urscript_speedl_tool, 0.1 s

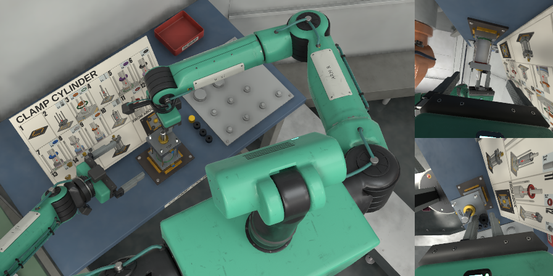R -66 1288 642, 0 100 0, -49 0 87, 27. L -167 1298 536, 72 21 66, -67 0 74, 110. Base. Camera 1436, 4 91 42, 100 -4 0

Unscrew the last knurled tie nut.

speedl(in_tool([0.000, 0.000, 0.000, 0.00, 0.04, 0.03]), a=5) # right
rq_move(223) # right
speedl(in_tool([0.000, 0.000, 0.000, 0.00, 0.00, 0.00]), a=5) # left
rq_move(0) # left
set_base([0.000, 0.000, 0.00])
